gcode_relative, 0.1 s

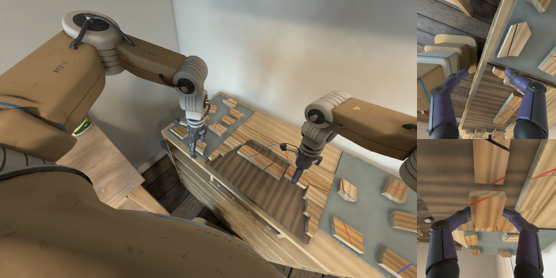R 452 -180 84, -6 -20 -98, 97 -26 0, 51, tips 0 -34 146, 0 34 146. L 373 218 130, 0 0 -100, 99 11 0, 68, tips 0 43 146, 0 -42 146. Base. Camera 88 35 604, 56 27 -78, 43 -90 0

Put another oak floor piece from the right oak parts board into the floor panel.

T1 G91 G1 X0.0 Y0.0 Z0.0 A0.0 B0.0 C0.0 S36.0
T2 G91 G1 X0.0 Y-0.3 Z0.1 A0.0 B0.0 C0.0 S68.0
M100 (base) 0.4 0.9 -0.4
